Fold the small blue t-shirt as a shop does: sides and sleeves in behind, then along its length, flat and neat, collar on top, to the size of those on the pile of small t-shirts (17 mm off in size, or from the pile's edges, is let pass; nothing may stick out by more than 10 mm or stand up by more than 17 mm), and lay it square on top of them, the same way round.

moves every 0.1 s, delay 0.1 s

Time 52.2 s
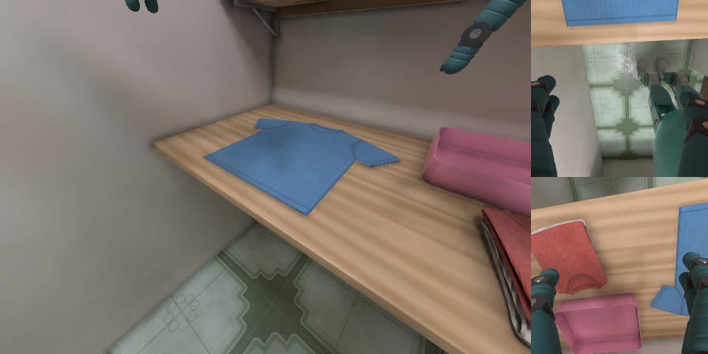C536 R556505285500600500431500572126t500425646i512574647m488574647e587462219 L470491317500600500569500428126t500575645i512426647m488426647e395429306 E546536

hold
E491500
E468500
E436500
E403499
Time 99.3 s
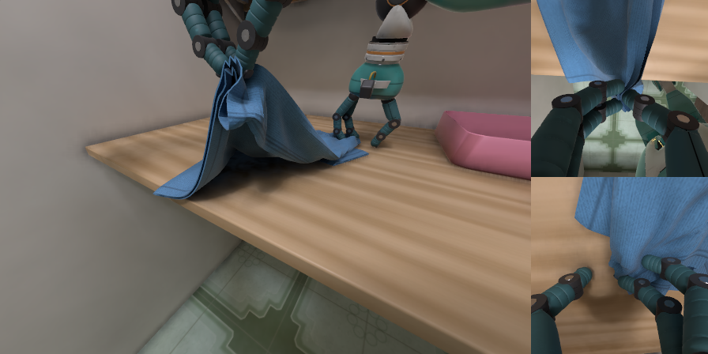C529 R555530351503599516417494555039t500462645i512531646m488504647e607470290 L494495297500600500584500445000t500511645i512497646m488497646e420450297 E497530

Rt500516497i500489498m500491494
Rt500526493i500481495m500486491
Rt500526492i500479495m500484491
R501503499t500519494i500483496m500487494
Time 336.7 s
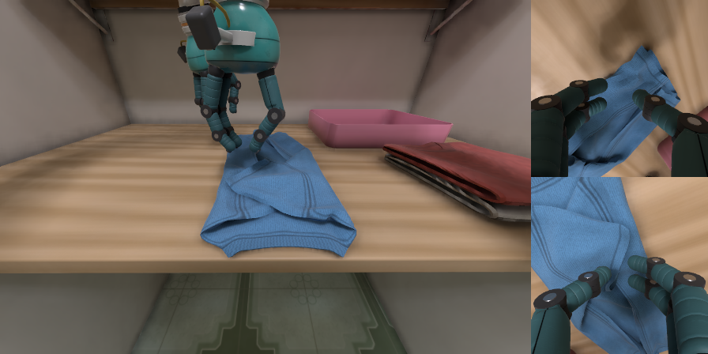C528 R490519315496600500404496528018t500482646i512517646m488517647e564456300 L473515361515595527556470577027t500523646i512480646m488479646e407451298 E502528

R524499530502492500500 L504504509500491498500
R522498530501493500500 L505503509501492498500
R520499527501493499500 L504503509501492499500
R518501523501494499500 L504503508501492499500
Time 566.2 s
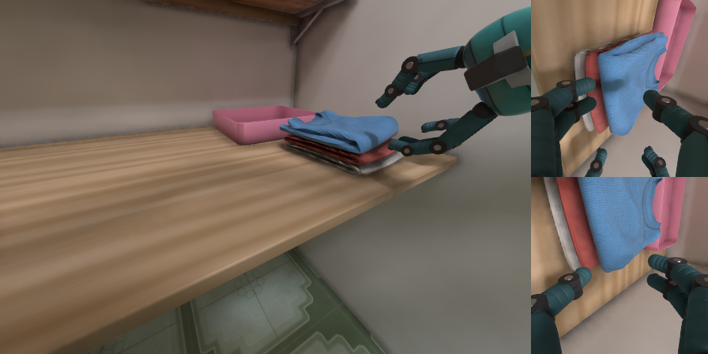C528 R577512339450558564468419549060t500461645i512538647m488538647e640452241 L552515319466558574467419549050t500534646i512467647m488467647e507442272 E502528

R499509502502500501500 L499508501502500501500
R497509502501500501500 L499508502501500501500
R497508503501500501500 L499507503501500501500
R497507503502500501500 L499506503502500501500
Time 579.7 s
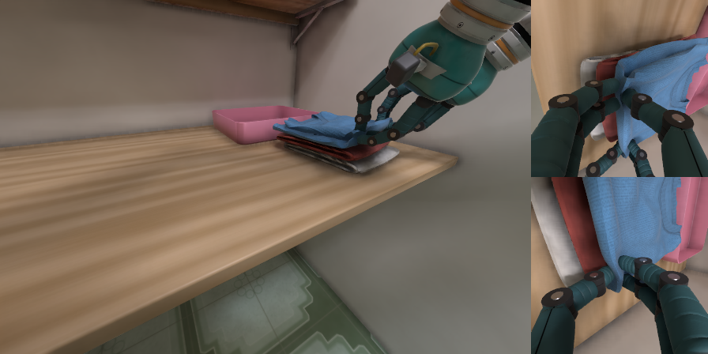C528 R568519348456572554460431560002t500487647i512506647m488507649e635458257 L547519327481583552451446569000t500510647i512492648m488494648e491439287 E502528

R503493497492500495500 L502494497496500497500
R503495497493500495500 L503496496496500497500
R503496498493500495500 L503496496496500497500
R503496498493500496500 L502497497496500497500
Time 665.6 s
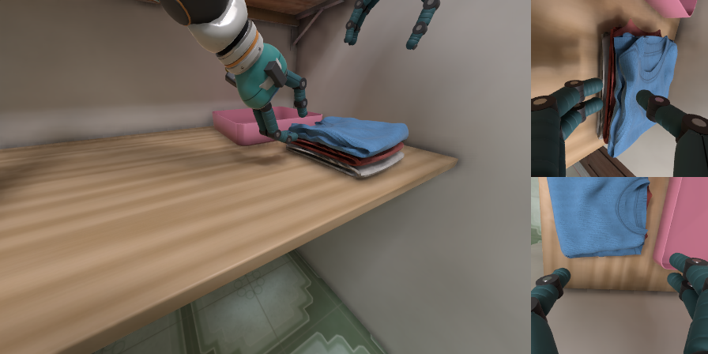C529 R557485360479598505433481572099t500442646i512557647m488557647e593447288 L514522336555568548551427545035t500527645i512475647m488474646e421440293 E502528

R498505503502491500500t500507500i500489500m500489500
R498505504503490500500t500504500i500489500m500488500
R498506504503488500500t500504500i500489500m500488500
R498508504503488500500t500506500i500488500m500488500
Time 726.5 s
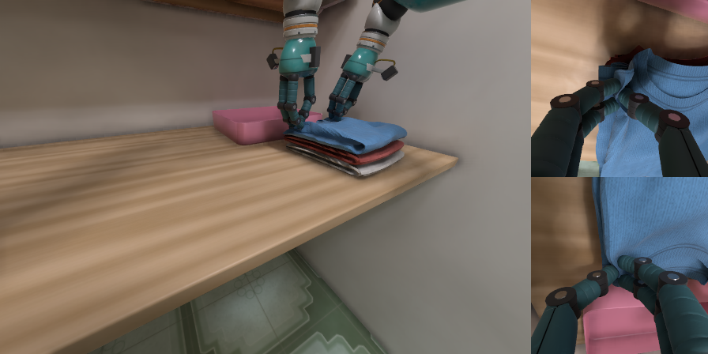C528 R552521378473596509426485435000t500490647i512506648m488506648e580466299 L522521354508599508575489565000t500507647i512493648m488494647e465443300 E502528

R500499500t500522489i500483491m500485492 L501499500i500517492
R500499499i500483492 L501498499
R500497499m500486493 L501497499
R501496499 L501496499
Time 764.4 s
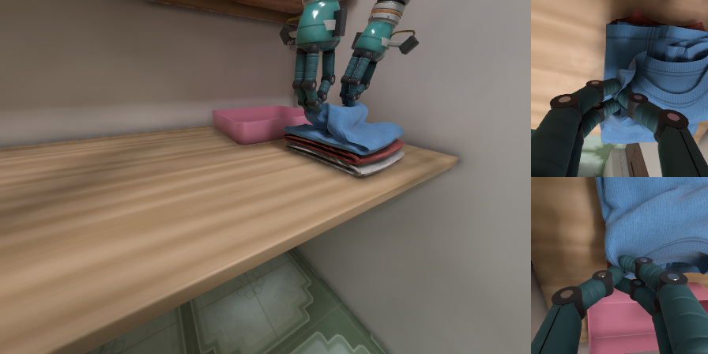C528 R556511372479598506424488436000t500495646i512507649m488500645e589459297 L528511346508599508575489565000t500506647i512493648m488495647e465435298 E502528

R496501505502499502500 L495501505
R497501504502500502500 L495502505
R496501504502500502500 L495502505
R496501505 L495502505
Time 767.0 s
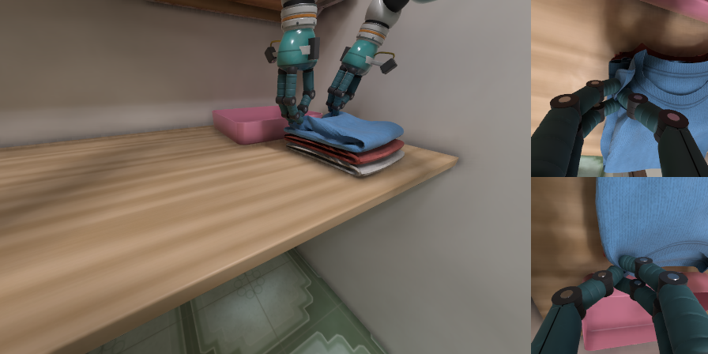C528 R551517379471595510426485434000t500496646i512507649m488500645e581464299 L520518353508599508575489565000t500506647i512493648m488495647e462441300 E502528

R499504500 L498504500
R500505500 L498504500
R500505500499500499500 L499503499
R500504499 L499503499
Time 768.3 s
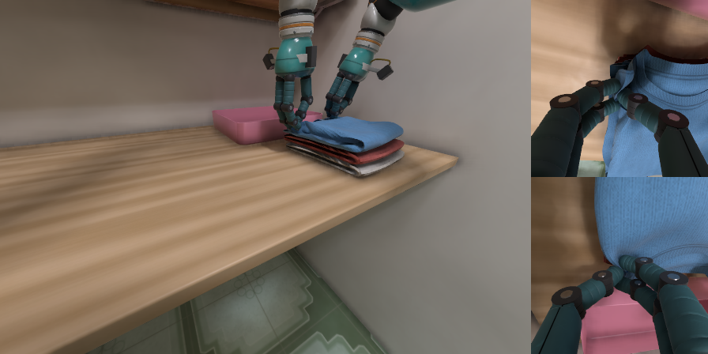C528 R550521379473596508426485435000t500496646i512508648m488501645e577465300 L520521352508599508575489565000t500506646i512493648m488494647e461442301 E502528

R503500502t500480500i500516499m500519502 L498500498t500518500i500483500m500483501
R502499503t500489501i500511500 L498499498t500511501i500490501m500490501
Ri500504500 L498500499t500504500i500496500m500496500
R500500501 L498499500t500500501
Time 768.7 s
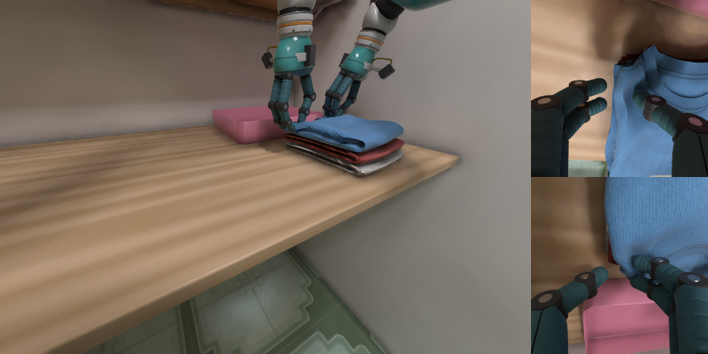C528 R552520380473596508426485435027t500477645i512522646m488520646e575465301 L519520352508599508575489565029t500524645i512478646m488478647e460440301 E502528

R501500501 Lt500499500
hold
hold
R501500501 L500501499
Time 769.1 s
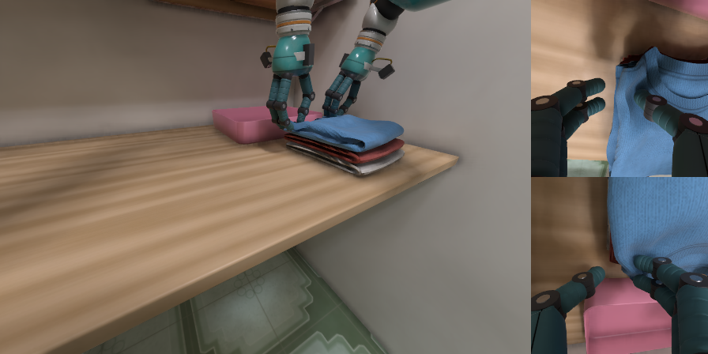C528 R552520381473596508426485435030t500476646i512523647m488522646e574465301 L518520352508599508575489565030t500524646i512477646m488477646e460439301 E502528

L499501499
R501501501 L498501499
R502502501 L498501499
R503502502e479498502 L498501499
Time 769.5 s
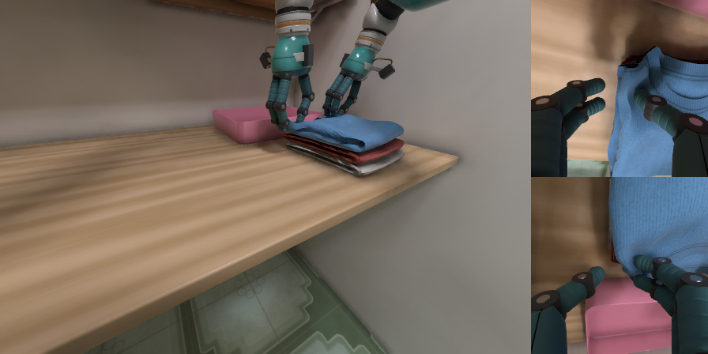C528 R552520381473596508426485435030t500476646i512523647m488522646e572465301 L518520351508599508575489565030t500524645i512477646m488477646e459439301 E502528

R503502502e470496501 L498501499
Re480498500 L498501499
Re494501499 L499500498
Re498500499 L500499499
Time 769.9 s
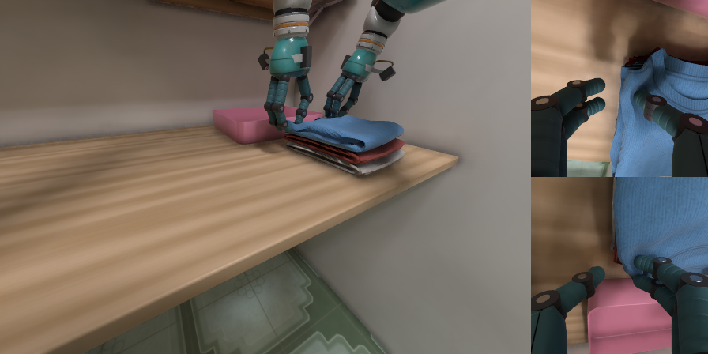C528 R553521381473596508426484435030t500476646i512523647m488522646e563464302 L517521351508599507575489565030t500524645i512477646m488477646e458439301 E502528

Re499500499
Re500500499
Re500500499
Ri500499500e500500499
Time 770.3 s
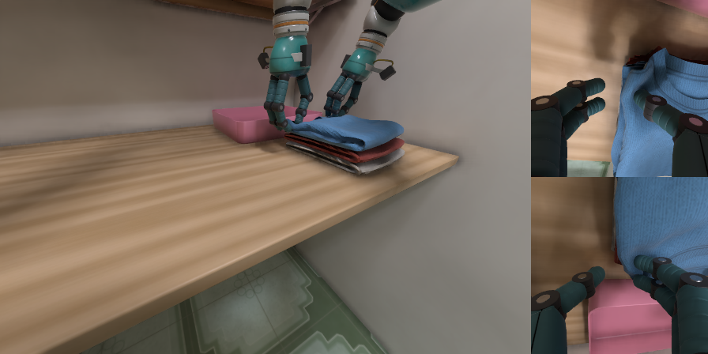C528 R553521382473596508426485435030t500476646i512523647m488522646e563464302 L517520350508599508575489565030t500524645i512477646m488477646e458438301 E502528

Re500500499
L500500500
hold
hold
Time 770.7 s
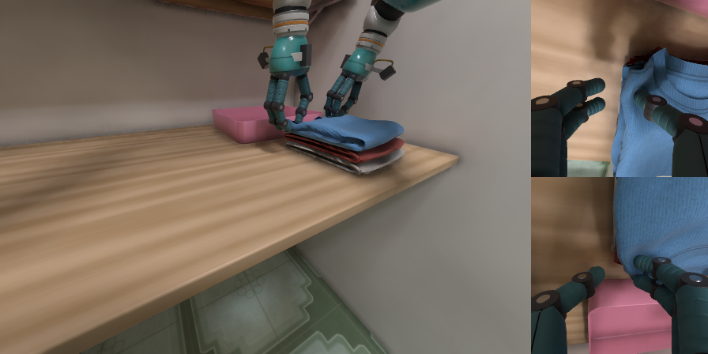C528 R553521382473596508426485435030t500476646i512522647m488522646e564464302 L517520350508599508575489565030t500524645i512477646m488477646e458438301 E502528

R499499501e515501498 L500499501
R498497499e530504498 L500497501
R499498497e524503497 L501496501
R499495499 L501496501
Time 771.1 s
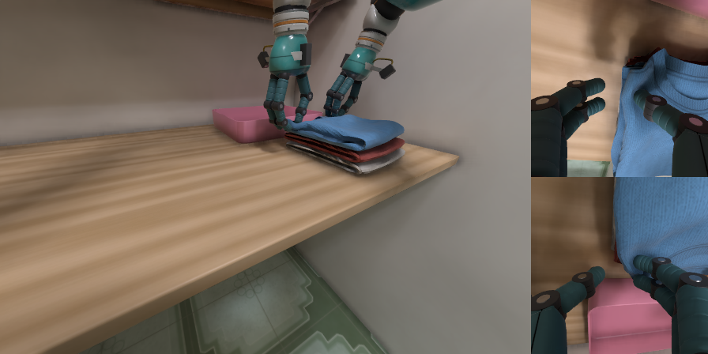C528 R553520381473596508426485435030t500476646i512522647m488522646e570464302 L517520351508599507575489565030t500524645i512477646m488477646e458438301 E502528

R499495499 L500495501
R499494499 L500494500
R500493499 L500493500
R500492499 L500493500
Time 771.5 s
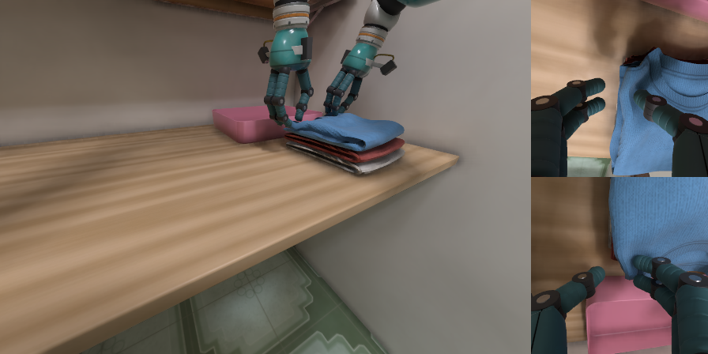C528 R552518381473596508426485435030t500476646i512522647m488522646e573464301 L517518351508599508575489565030t500524645i512477646m488477646e458437300 E502528

R500491498 L500492500
R500490497500500499500 L501490500
R503489495500501498500 L501489499
R505486493501501498500 L501488498
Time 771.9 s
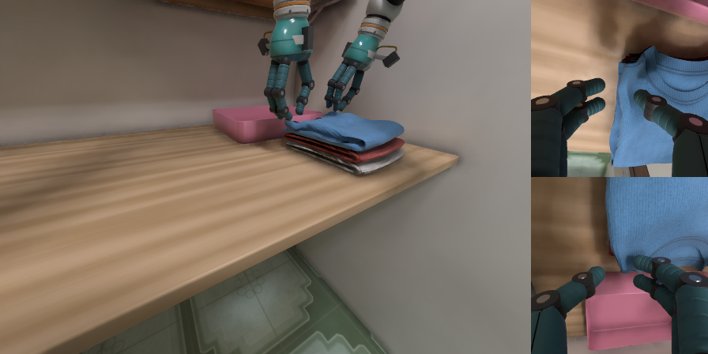C528 R552514380474596508426485435030t500476646i512522647m488522646e576462301 L517514351508599508575489565030t500524645i512477646m488477646e458435300 E502528

R508484489501500497500 L502487496501500499500
R510482485500500497500 L503486495
R512482483500501497500 L503486494
R514484482500501497500 L504487492500500499500
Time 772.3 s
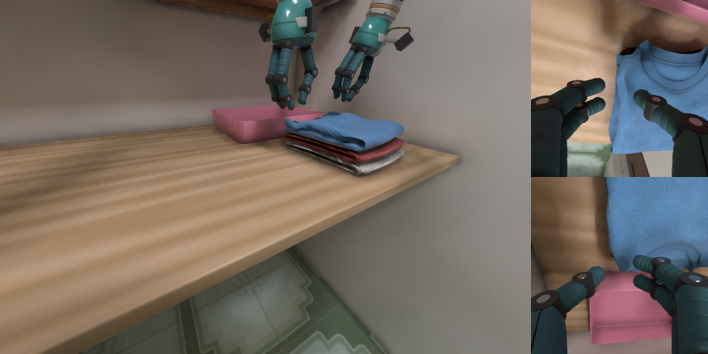C528 R556507375478597510425489435030t500476646i512522647m488522646e587460298 L518508350509599509575487565030t500524645i512477646m488477646e457432299 E502528

R513485483500501497500 L505487491
R511485484500500497500 L505487491501500499500
R509487486499500497500 L504488492
R509489488499500497500 L504489493
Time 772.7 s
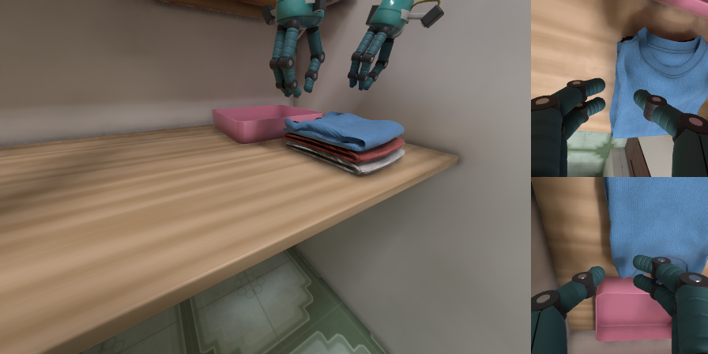C528 R561500368483598511423494436030t500476646i512522647m488522646e598457293 L520502346510599509575486565030t500524645i512477646m488477646e456427297 E502528

R509490488499500496500e510490493 L505490494500500499500
R509490488499501496500 L505491494501500499500
R509491488499501496500 L505491493501500499500
R509492487499500497500 L505492493
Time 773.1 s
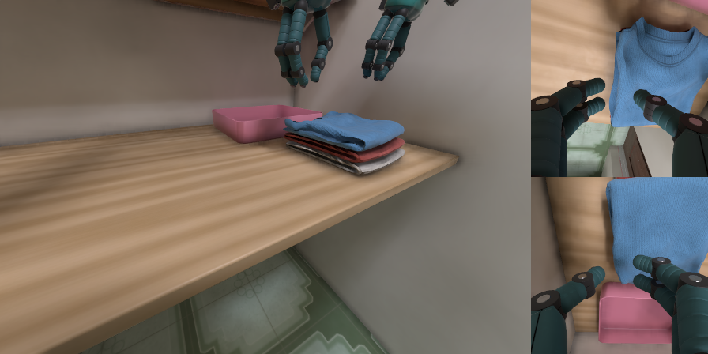C528 R566495362489599510422498437030t500476646i512522647m488522646e604452289 L522497343511599511575484565030t500524645i512477646m488477646e456423295 E502528

R508493488500500497500 L505492493
R508494488500500497500 L505492493500500499500
R506495489499500497500 L504493493
R506496490499500497500 L503494494
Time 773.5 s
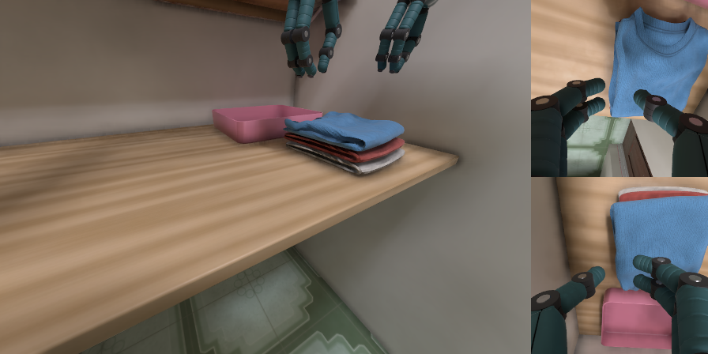C528 R569493357493599510422501437030t500476646i512522647m488522646e607451287 L524494340512599511575483565030t500524645i512477646m488477646e456422294 E502528

R506497491 L504495495501500500500
R506497492499501498500 L504496495
hold
R500500499 L501499499
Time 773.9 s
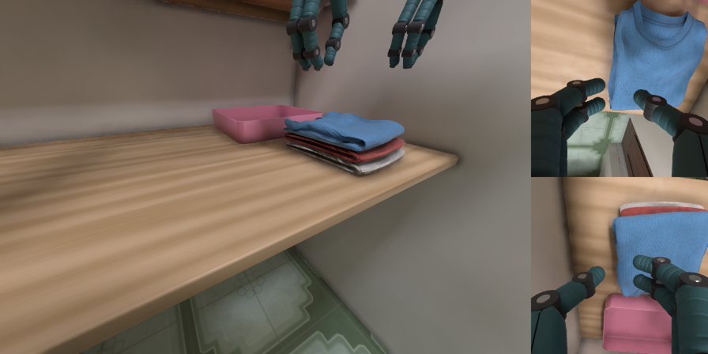C528 R572491353497600509422503437030t500476646i512522647m488522646e610450285 L526492338513598512574482564030t500524645i512477646m488477646e456419293 E502528

hold
hold
R500503498t500496500i500505500m500504500 L502502500500499499500t500505500i500496500m500496500
R500506497499499501500t500489500i500512500m500512500 L505505500501499498500t500512500i500489500m500488500
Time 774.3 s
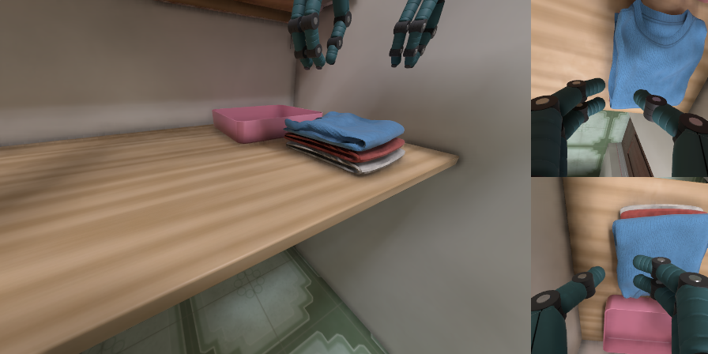C528 R572491353497600508422503438030t500476646i512522647m488522646e610450285 L526492337513598512574483564030t500524645i512477646m488477646e456419292 E502528

R501509497498499502500 L506508499502498498500i500489500m500489500
R501510497498500502500 L507509499502497499500
R500511497498500502500 L507509499502497499500e507499498
R500511497497500502500 L508508500502498498500e506499498
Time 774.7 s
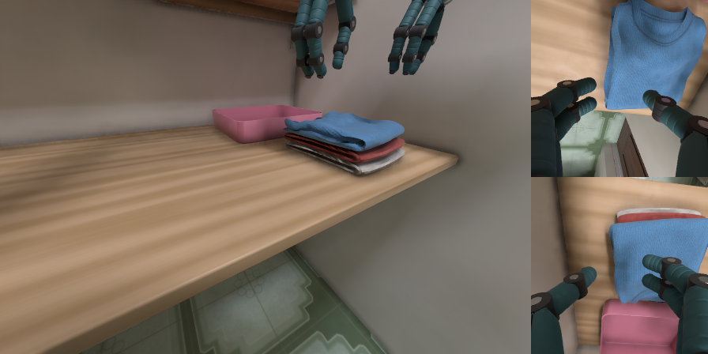C528 R572494351495600506422500437050t500466646i512533647m488533646e611452284 L529495337515598514572480566051t500535645i512467646m488467646e457420293 E502528

R500512496497500502500i500501500 L508509499502497497500
R500513496497500502500 L508511498502497497500
R500513495497500502500 L507511498502497498500
R500512496497499503500 L507510499502496498500
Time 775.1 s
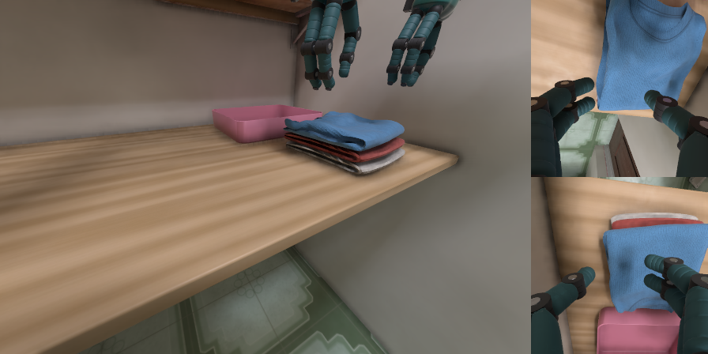C528 R572500350493600502422495437052t500465646i512534647m488534646e612454284 L532499337517597518568475569053t500536645i512466646m488466646e460420292 E502528

R500512496497499503500 L507510499503496497500
R499512497496500502500e499503501 L507511499503497497500
R499511498496500502500 L505511499503497497500
R500512499497500503500 L504512499503496498500
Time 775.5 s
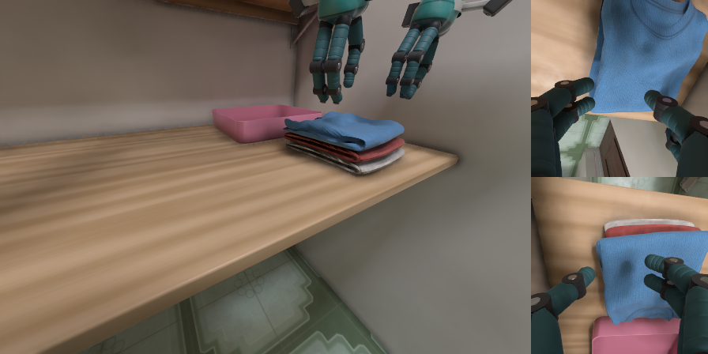C528 R572505348489599497423489437052t500465646i512534647m488534646e613457284 L535503336520595523563470571053t500536645i512466646m488466646e462420292 E502528

R501512498497500502500 L504511498502497498500
R501510498498500502500 L504509497502498498500
R500509499498500502500 L502508498502499498500
R501509500 L501508499502500498500
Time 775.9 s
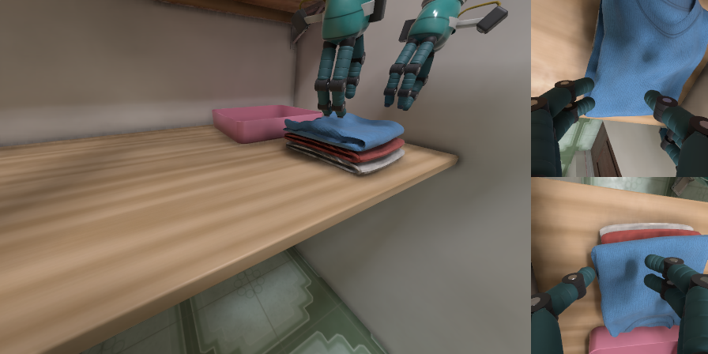C528 R572510347485599492424483438052t500465646i512534647m488534646e613460284 L537509335522594527559465573053t500536645i512466646m488466646e465420291 E502528

R500509500499500501500 L501508499502500498500
R499508500 L502508499
R499507500499500501500 L501507498501500499500
R500506500499500502500 L500507498502500499500
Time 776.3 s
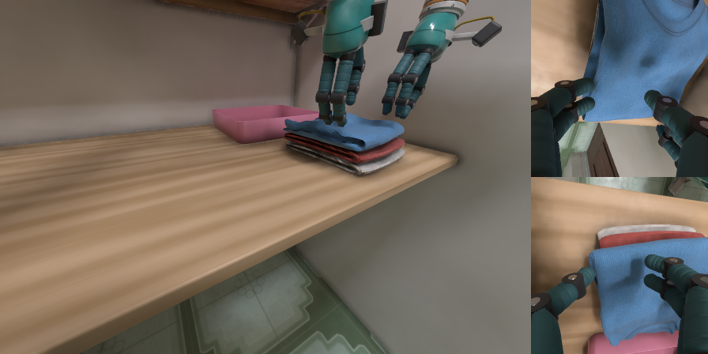C528 R572514347484598491424481438052t500465646i512534647m488534646e613462284 L538512335524592530558462572053t500536645i512466646m488466646e466420291 E502528

R500505500 L500505499502500499500
R501503500 L500505499501500499500
R500502500
hold
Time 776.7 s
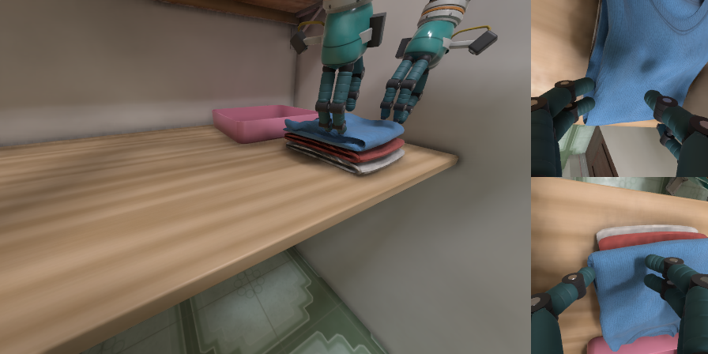C528 R572516347482598490424479438052t500465646i512534647m488534646e613463284 L538514335526591532558459571053t500536645i512466646m488466646e467419290 E502528

hold
hold
R500501501 L500501501
R499503502 L500503501
R499504502499500501500 L500505500
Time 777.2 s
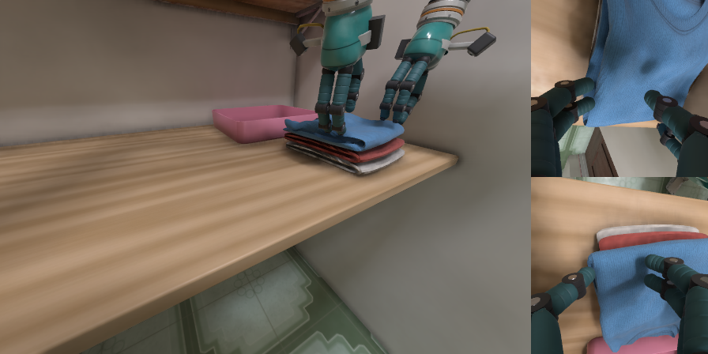C528 R572516347482598490424480438052t500465646i512534647m488534646e612463285 L538515335526591532557459571053t500536645i512466646m488466646e467419290 E502528

R500505501 L500505500
R500505501 L500506500
R499505502 L500505501
R500504502 L500504501
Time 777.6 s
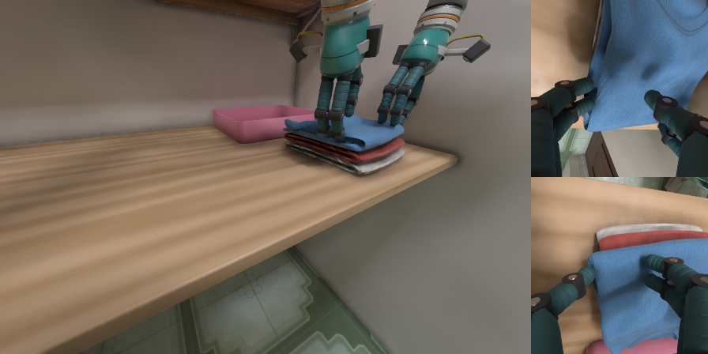C528 R571518348481598489425478438052t500465646i512534647m488534646e612464285 L538517335526591532557459571053t500536645i512466646m488466646e468421291 E502528

R500503501 L501504501
R500503500499500501500 L501503501
R499502499 L501502501
R498501498499499502500 L502501501
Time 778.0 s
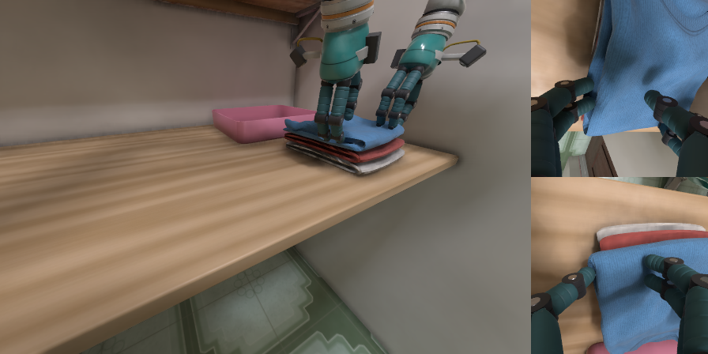C528 R571520348480597488425477438052t500465646i512534647m488534646e611465286 L538518335526591532557459571053t500536645i512466646m488466646e468422291 E502528

R496501498499499502500 L503501501
R496501498499500502500 L503501502
R496500497498500502500 L502501502
R496499497 L502501502
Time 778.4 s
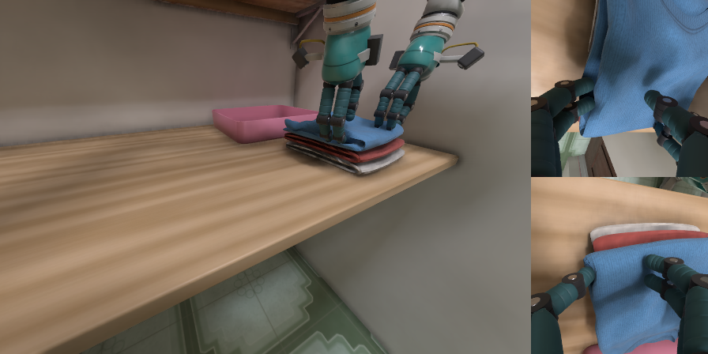C528 R569520347477596486426473438053t500465646i512534647m488534646e611466286 L540519336526591532557459571053t500536645i512466646m488466646e469423291 E502528

R496500498499500501500 L502501502
R497500498499500502500 L502501502
R497500497 L503501502
R498500497499500501500 L503501502
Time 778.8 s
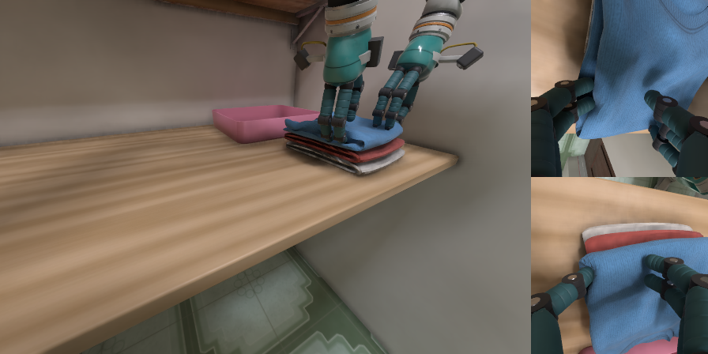C528 R568520346475596485427471439053t500465646i512534647m488534646e611466286 L540519337526591532557459571053t500536645i512466646m488466646e469424292 E502528

R498500497499500501500
R498500498499500501500 L502500501
R498500498499500501500
L501500501
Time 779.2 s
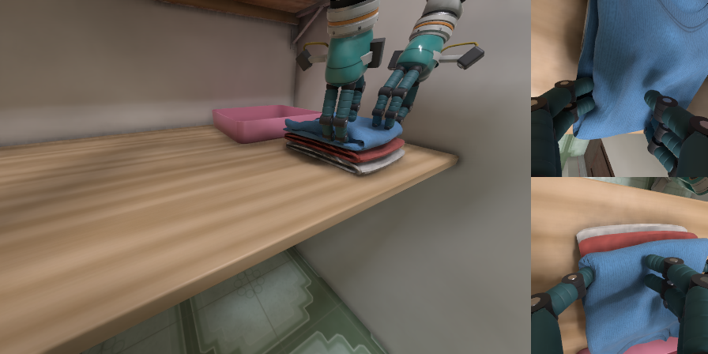C528 R567520345474595483427470439053t500465646i512534647m488534646e611467286 L541519337526591532558459571053t500536645i512466646m488466646e470425292 E502528

hold
hold
Rt500499499
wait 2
L501501501499500501500
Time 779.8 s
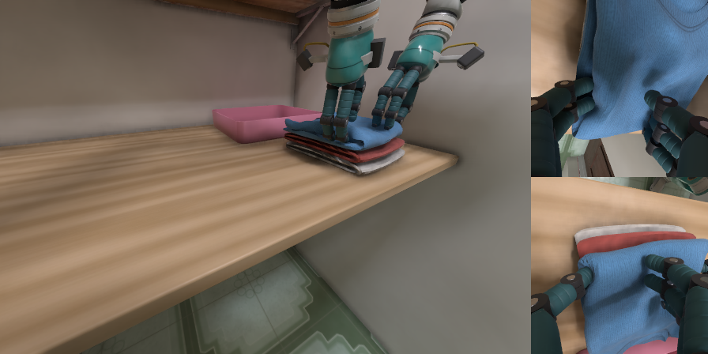C528 R567520345474595483427469439053t500464645i512534647m488534646e611467286 L541519338526591532558459571053t500536645i512466646m488466646e470425292 E502528

R500500500499500501500t500501500
R500501500 L501502500499500501500
L500502500499500501500
R500500500500500501500t500500501 L500501501499500501500m500500501
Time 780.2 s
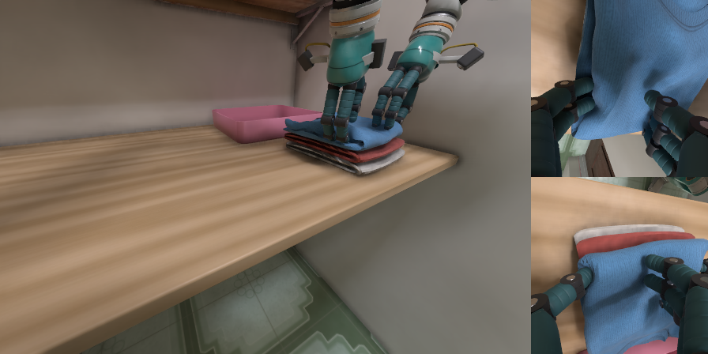C528 R567520345473595482427468439053t500464645i512534647m488534646e611467286 L542520338524592530558462572053t500536645i512466646m488466646e470427293 E502528

R500500500499500501500 L501500501
R500500500499500501500 L502501500
Rt500501500 L503501501
R500501500499500501500 L503501502
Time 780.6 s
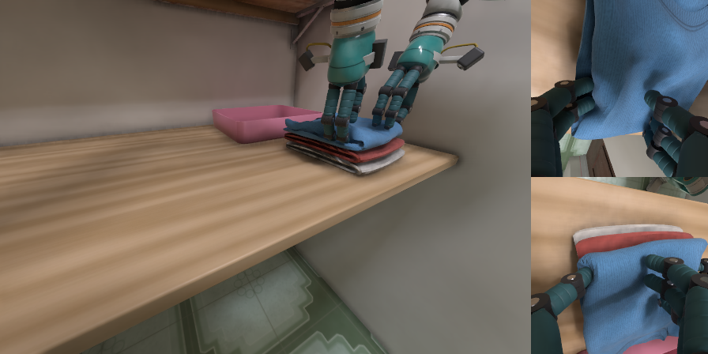C528 R567520345472594481428467439054t500464646i512534647m488534646e611467286 L542520338524593530558462572053t500536645i512466646m488466647e471427293 E502528

L503501502
R499501499499500501500 L503501502i500500501
R498501499 L502501502
L502502502m500500499
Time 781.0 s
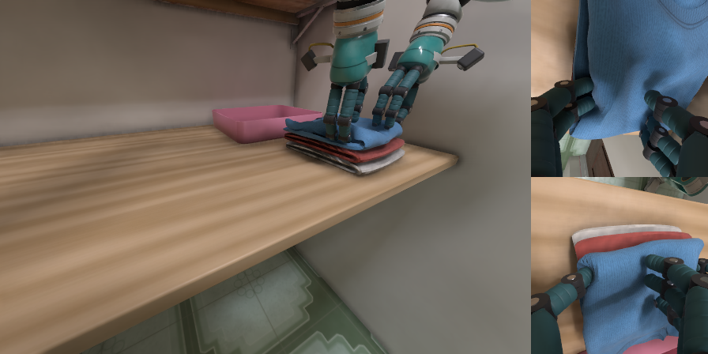C528 R567520344471594481428465440053t500464646i512534647m488534646e611468286 L543520339524593529558462572053t500536645i512465647m488465647e471428293 E502528

R499500500499500501500 L502502502
L502501502m500501499
Li500501500
Rt500501500
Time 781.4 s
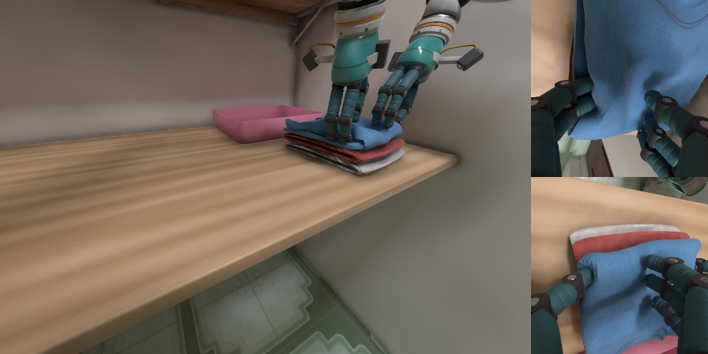C528 R566520344470593480428464440053t500464646i512534647m488534646e610468286 L544520339523593529558462572053t500536645i512465647m488466646e472429294 E502528

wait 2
R500500500 L501500501m500500501
R500499500501500500500 L501499501
R500498500501500499500 L501499501
R500498500 L500498501i500501499
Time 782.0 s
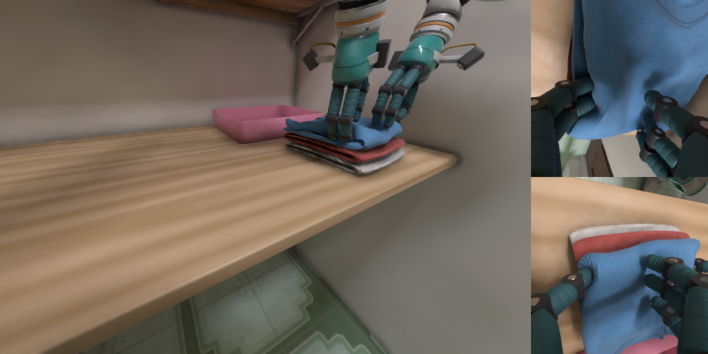C528 R566520344470594481428465440053t500465646i512534647m488534646e611468286 L544520339523593529558462572053t500536645i512466647m488465647e472429293 E502528

R500498500501500499500 L500497500m500501500
R500498500501500499500t500499500e502494498
R501498500501500499500 L500498499i500499500
R502498501501500498500 L499498499
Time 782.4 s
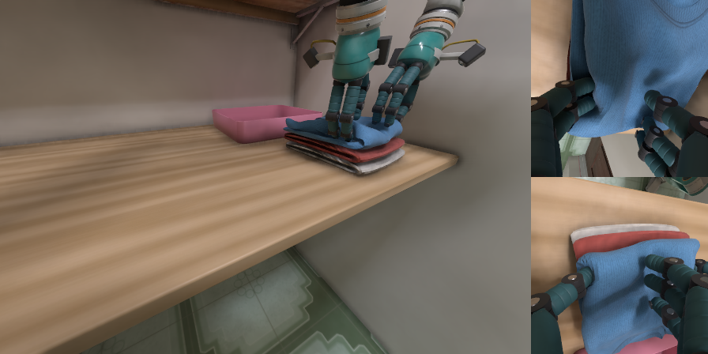C528 R566519344472594482428467440053t500465646i512534647m488534646e611466286 L544519339524593530558462572053t500536645i512466646m488466647e472428293 E502528

R502499502502500497500 L497498498
R503499503502500497500 L495498497
R505499504502500497500 L494498496
R505499504503500497500 L493498495
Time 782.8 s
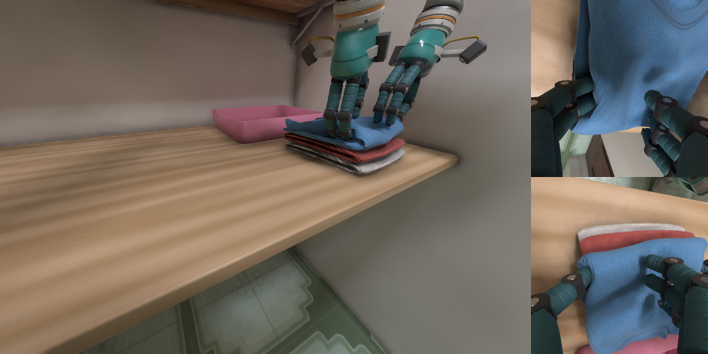C528 R568518346476596485426472439053t500464646i512534647m488534646e611465286 L542518338524592530558462572053t500536645i512466646m488466647e470426293 E502528

R505499504503500497500 L493498496
R504499504503501496500 L495498497499500500500
R503498503502501496500 L497497498498500501500
R501496502502500497500 L497495499497500502500
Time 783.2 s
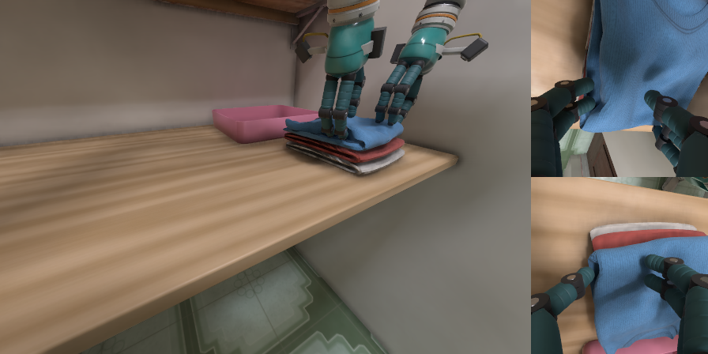C528 R570518347481597489425478438053t500464646i512534647m488534646e611464285 L540517337524593529558463572053t500536645i512466646m488466647e468424292 E502528

R500493502503500498500 L498492500497500503500
R500491502503500497500 L498490500497500503500
R500491501502500497500 L498489501498500502500
R500491501502500497500 L497489501498500502500
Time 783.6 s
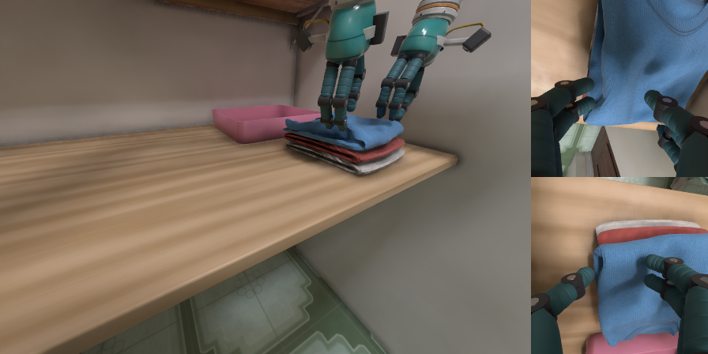C528 R570515348485599492424483437053t500464646i512534647m488534646e611462285 L539513336520595525560468574053t500536645i512466646m488466647e467424293 E502528

R500490502502500497500 L498490500497501502500
R500490502502500497500 L498491500497501502500
R501492503503500497500 L497493500497502503500
R502492504503500497500 L497493501497504503500
